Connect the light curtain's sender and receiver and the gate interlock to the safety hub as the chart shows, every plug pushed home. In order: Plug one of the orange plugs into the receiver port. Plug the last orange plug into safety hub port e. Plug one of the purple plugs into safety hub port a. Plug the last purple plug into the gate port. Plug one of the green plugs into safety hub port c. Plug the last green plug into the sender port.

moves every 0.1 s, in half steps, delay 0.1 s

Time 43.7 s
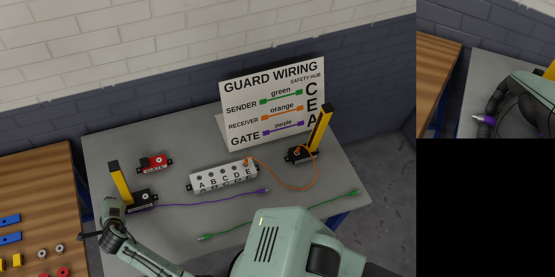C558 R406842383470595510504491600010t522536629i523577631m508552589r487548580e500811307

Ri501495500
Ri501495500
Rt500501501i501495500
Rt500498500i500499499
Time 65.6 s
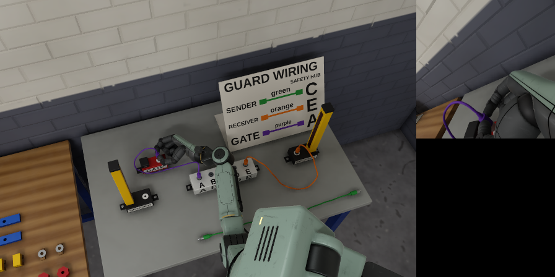C558 R450823437410530469470510595002t523540628i524568632m508555575r486552567e521803341

R500506500t501508497i502491495
R500506500t501506498i502492496
R500508500
R499510498
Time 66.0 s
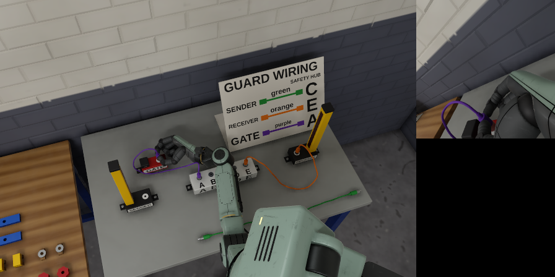C558 R450825438410530469470510595002t523540628i525568632m508555575r486552567e521803341

R499510498t500507497
R500512496t500509497i501491495
R500512496t500510496i501489494
Rt501511495i502488493
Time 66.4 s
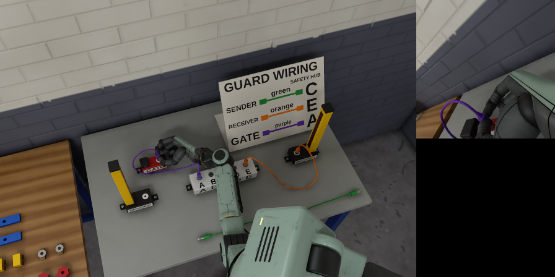C558 R450826437410530469470509595002t524541628i525568632m508555575r486552567e521803341

Rt501512494i503487492
Rt501514494i503485491
hold
hold
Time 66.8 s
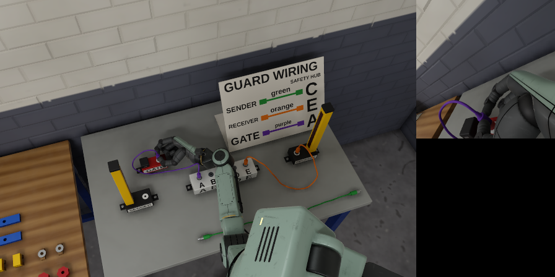C558 R450826437410530469470509595001t525541628i527568632m508555575r486552567e521803341

R500506500501500494500t500516493i501484490m500500501r500499501
R501506502503500486500t501518491i502481488
R501510502504498483500t501519490
R503514498504498483500i504480487
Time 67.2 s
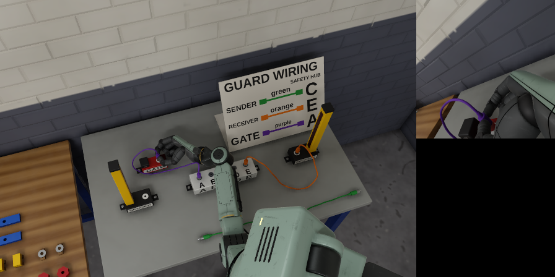C558 R450826438412536469471509595001t524541629i524568632m508554576r486551568e521803341

R505516497504498483500
R505518497504498483500
R505518497504500483500
R505522497502500485500
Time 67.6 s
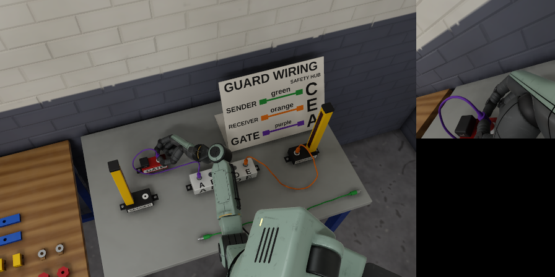C558 R451827438417547470470509595001t525541628i525568632m508555576r486551568e520803342

R505518497502498489500
R505520497502498492500
R504524495
R504524495
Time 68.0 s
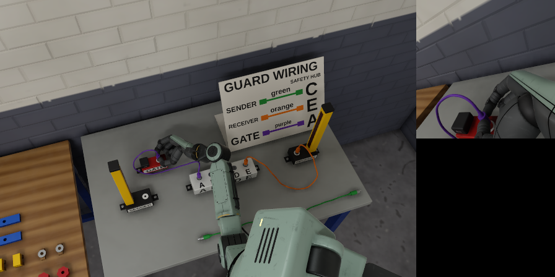C558 R451828438420553470470508595002t525541628i526568633m508555576r486551568e520803341

R504526495
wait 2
R502518496
R501510497
R502502499
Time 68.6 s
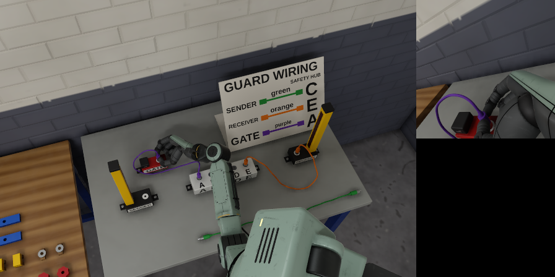C558 R451828438421553471470508595002t525541628i526569633m508555576r486551568e520803341

R500496500
R500494500
Rt500517491i503481487m500500499
R502500499
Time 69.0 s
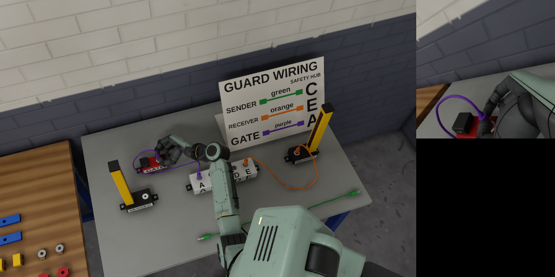C558 R451828438421553470470509595001t524541628i525568633m508555576r486551568e519803341

R503506501t501514493i502484490
Rt501505498i501494497m500500501
Rt499500500i498501500m500500501
R505498504t499499500
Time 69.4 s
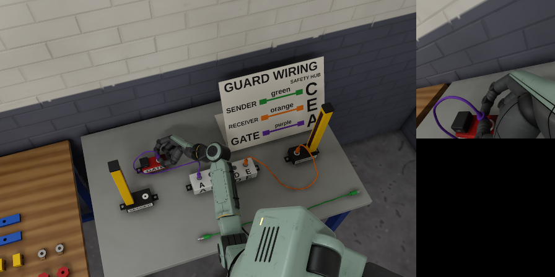C558 R451828437421553470470509595002t524541628i528568633m508554576r486551568e520803341

R513494506i499501500
R525488510t500499500i500501500
R536484512t499497500i499505499m500499504r500499503
R537478514t499494500i498508498m500498508r500498507
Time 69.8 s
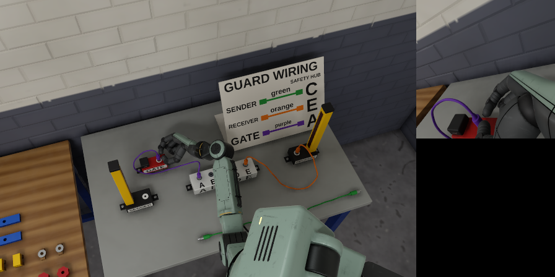C558 R455826439421553470470509595004t524539628i525570633m508554576r486551568e521802342

R531474511t499494500m500498509r500497508
R516482506t499497500m500500507r500499507
Rt499500500m500500505r500500505
R500500500t500502500r500500503
